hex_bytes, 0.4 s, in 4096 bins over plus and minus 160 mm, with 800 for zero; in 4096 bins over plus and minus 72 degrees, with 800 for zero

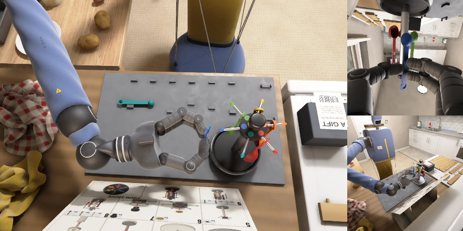R 52 528 164, 99 2 14, -14 0 99, 5, tips 0 -15 158, 15 12 160, -15 13 160. Base. Camera 1555, -5 92 38, 100 5 0

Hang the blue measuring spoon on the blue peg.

8037E88476CD8297F5FFF800800800800800800800800800800800800
